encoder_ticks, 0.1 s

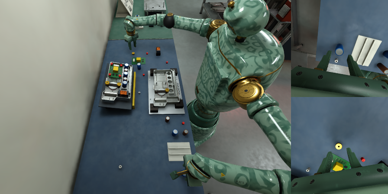R joints 94 37 -92 35 -120 102 10, 623 -442 77, -1 0 -100, -70 -72 1, 42. L joints 55 104 -62 117 117 -87 -138, 321 504 88, 0 0 -100, 1 -100 0, 47. Torso joints 307. Base. Camera 504 557 819, 1 -55 -84, -100 0 -1
3115,2464,1000,2442,684,3214,2167,42,2676,3226,1346,3382,3382,1058,477,47,307,0,0,2048

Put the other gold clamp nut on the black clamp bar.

3077,2445,1014,2410,692,3168,2176,42,2676,3227,1346,3382,3382,1059,477,47,307,0,0,2048
